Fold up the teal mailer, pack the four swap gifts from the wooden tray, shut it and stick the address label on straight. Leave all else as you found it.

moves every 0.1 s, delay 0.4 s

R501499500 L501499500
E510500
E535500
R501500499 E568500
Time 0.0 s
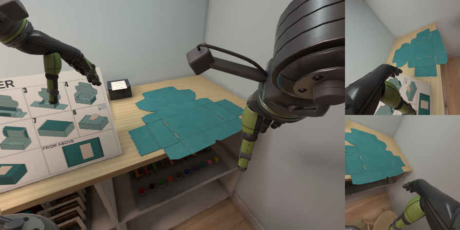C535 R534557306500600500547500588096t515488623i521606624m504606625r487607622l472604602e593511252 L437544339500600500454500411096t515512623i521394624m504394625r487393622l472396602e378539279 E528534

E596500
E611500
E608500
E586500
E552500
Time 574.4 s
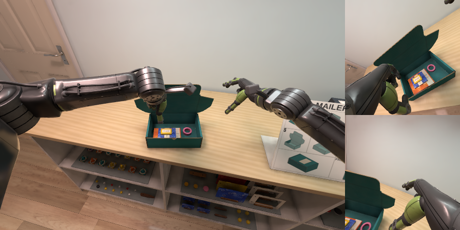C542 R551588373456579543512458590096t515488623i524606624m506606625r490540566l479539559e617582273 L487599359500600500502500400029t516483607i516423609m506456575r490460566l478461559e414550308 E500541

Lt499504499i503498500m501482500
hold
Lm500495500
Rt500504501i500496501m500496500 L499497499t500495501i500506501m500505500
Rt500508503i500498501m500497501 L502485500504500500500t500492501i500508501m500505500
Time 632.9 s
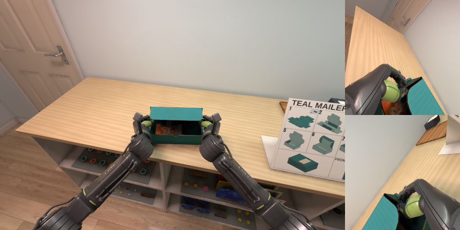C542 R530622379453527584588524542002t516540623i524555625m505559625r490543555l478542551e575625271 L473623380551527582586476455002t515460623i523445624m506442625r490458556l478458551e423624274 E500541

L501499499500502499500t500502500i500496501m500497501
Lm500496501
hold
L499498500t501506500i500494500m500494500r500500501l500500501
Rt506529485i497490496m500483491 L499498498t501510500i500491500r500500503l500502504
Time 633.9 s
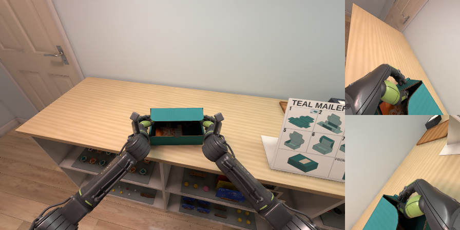C542 R531622379452527583587524543001t517540623i523554625m506558625r490543555l478542551e577624270 L473623380553527580584475452018t515469624i523438624m507435625r490458557l478459552e421624273 E500541

L494491483498504504500t500498500r500500502l501501503
L493489487496508507500t500498500i500498500m500498500e476488503
L490486490495510509500
L488485491494511510500t500501500i500498500m500498500
L488484492494511510500
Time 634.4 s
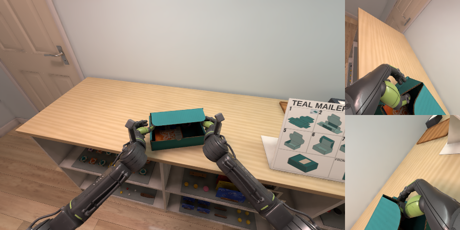C542 R531623379451527583587525544000t518541623i522554625m509557624r490543555l478542551e577624270 L471621369554527580584476452032t515479624i523432625m507432625r490459564l478460558e416625267 E500541

L490484494495510509500i500498500m500498500
L492484496495510509500t500501501
L495484498495510510500t500503501i500497500m500497500
Rt504527485i499491496 L499483500494511510500
L502483502494511511500t500503500i500497500m500497500
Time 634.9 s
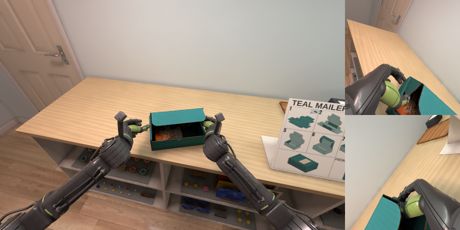C542 R532622379451527583587525544000t518541623i522554625m509557624r490543555l478542551e578624270 L466615363561544566578484439033t515477624i523429625m507429625r490460566l479461560e402617269 E500541

L504482503494512511500e495476522
L506481504494512511500t500503500i500497500m500497500
L507480505494511511500
L509481505494511510500t500503500i500497500m500497500
L510483505494511510500
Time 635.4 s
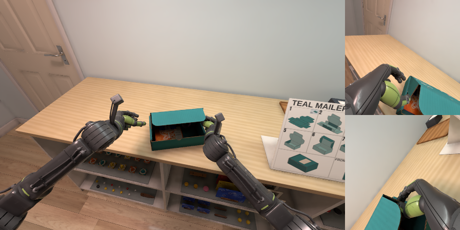C542 R532622379451527583587525544000t518541622i523554625m509557624r490543555l478542551e578624270 L464608361563560550568490428039t515480625i523426625m507426625r490460566l479461560e395605277 E500541

L510485506494511511500t500503500i500497500m500497500
Rt504527486i498492497m496484491 L511488506494512511500
L512491506494512511500t500503500i500497500m500497500
L513495506494511510500
L513497506495510510500t500503500i500497500m500498500
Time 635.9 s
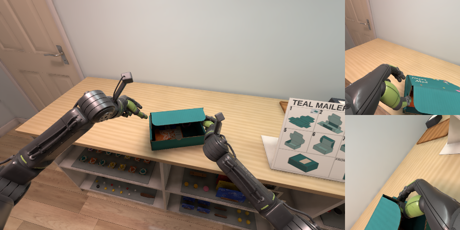C542 R532622378451527583587525543000t518541622i524554624m509557624r490543555l478542551e578624270 L467599364557577529553493415047t515484625i523422625m507422625r490460566l479461560e397593289 E500541

L515498507495510510500
L517498508495510510500t500503500i500497500m500497500
L519498508495510509500
L521498509495510509500t500503500i500498500m500497500
Rm495483491 L522499510495510510500
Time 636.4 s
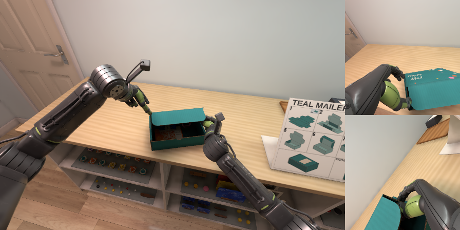C542 R531622378451527583587525543000t518541622i523554625m510557624r490543555l478542551e578624270 L473595367543590507533491406055t515488625i523418625m507418625r490460566l479461560e405584299 E500541

L522499509495510510500t500503500i500497500m500497500
L521499509495510510500i500498500
L521499509495510509500
L520503509496508508500
L520507509497507507500m499500500
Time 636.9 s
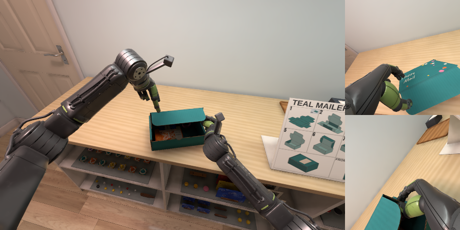C542 R531622378451527583587525543000t518541622i523554625m510557624r490543555l478542551e577624270 L483595372525596490516485402062t515492625i523415625m507415625r490460566l479461560e420575308 E500541

Ri499493497m495482490 L520511510497506506500
L518512510498506505500
L510508506499504503500
Ri498494498m497483491 L503502501500501501500
L499499499
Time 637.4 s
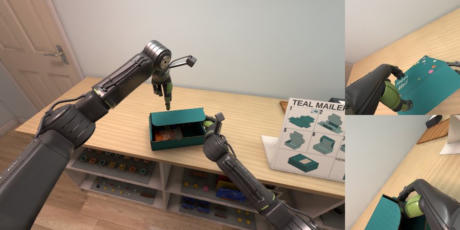C542 R531622378451527583587525543000t518541622i523554625m510557624r490543555l478542551e577624270 L493597376507597478503478402066t515493625i523413625m507412625r490460566l479461560e438567313 E500541

hold
Rm495482490
hold
hold
Rm497483490
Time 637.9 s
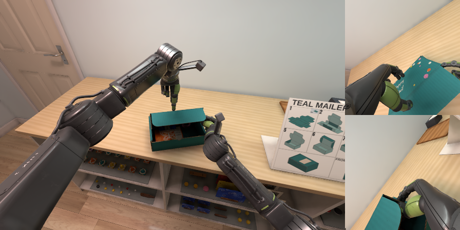C542 R531622378451527583587525544000t518541622i523554625m510557624r490543555l478542551e577624269 L499601380499597475498475403066t515494625i523413625m506412625r490460566l479461560e448565313 E500541

L498500499
hold
Rt504528485m495482490 L499499498
hold
L499500494500498500500t500497500i500502500m500501500
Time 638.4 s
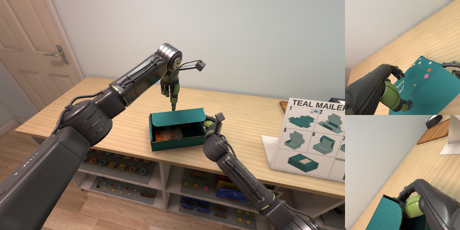C542 R531622378451527583587525544000t517541622i523554625m508557624r490543555l478542551e577624270 L499601380500597475498475403066t515494625i523413625m506412625r490460566l479461560e447565313 E500541

Rm498483490 L500502488500495500500t501493500i500504500m500504500r500500498l500500498e492503499
L500503484501492500500t500498500i500502500m500501500r500501500l500500499
Rm500484492 L499503484501491500500t500501500i500499500r500500501l500500501
Rm503487494 L500504487500492500500i500499500m501500500l500500501
L500504491500492500500
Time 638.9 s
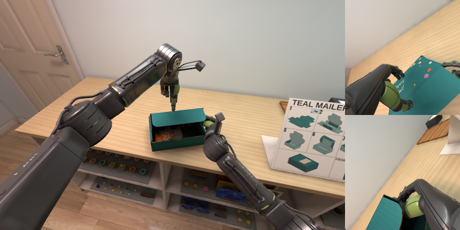C542 R531622378451527583587525544000t516541622i523554625m507557624r490543555l478542551e577624270 L499601380500597475498475403066t515494625i523413625m506412625r490460566l479461560e447566313 E500541

Rt503527486i499492497m500486493 L499504494500494500500t500500499m500501500
L499504496500497500500t500499500
L499504497t500497500i500502500m500502500
L500504498t500499500i500501500m500501500
L500503499
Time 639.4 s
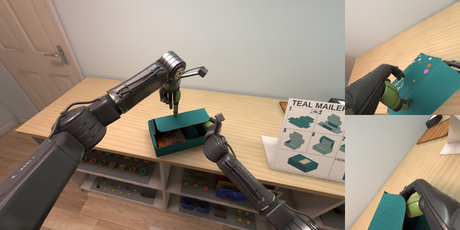C542 R531623378451527583586525544000t518542622i523555625m505556624r490543555l478542551e577624269 L499604373503597476513476404062t515491625i524415625m506414625r490460566l479461560e443570313 E500541

hold
Rt503527486i498493497
hold
hold
Rt501514494i499496499m501493497
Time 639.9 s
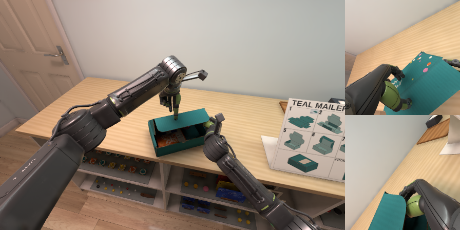C542 R531623378451527583586525544000t517542622i524555625m503556624r490543555l478542551e577624270 L499607372504597477517476404059t515490624i523416625m506416625r490460566l479461560e442571312 E500541

Rt501500500i501500500m500499500
Rt500498500i500502500m500502500
Rt500496500i500504500m499505500
R499498499i500504500 Lt501500501
hold
R499498499
hold
